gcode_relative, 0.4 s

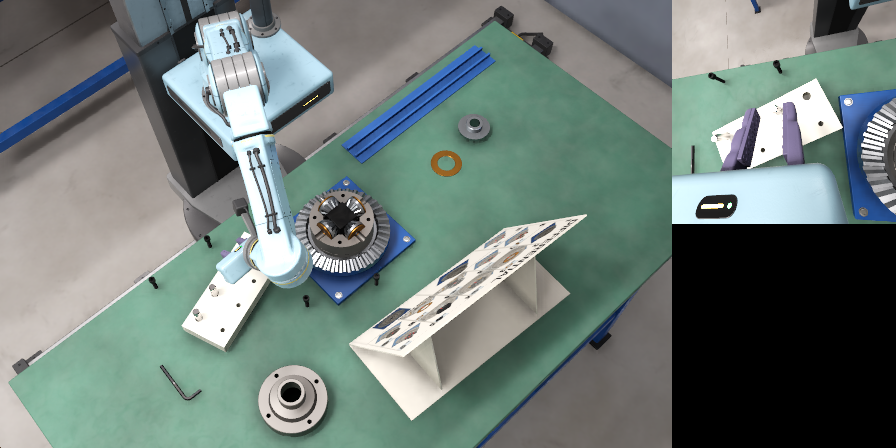R 487 -290 129, -75 -6 -66, -6 100 -2, 28. Base. Camera 1176 -578 1453, -39 30 -87, 66 75 -4

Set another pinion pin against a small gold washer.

G91 G1 X-10.6 Y-11.5 Z-10.1 A-0.1 B12.4 C0.7 S28.2
